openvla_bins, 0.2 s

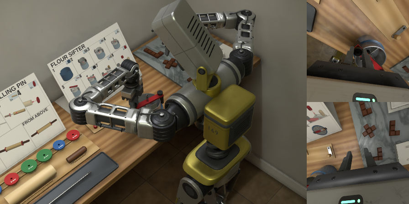R 81 -242 2050, -17 49 86, 76 -49 43, 36. L -83 11 1871, 6 70 71, 40 -66 63, 24. Base. Camera 1475, -6 -70 -71

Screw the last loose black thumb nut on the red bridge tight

128 128 128 128 128 128 84 128 128 128 133 187 187 32 128 128 128
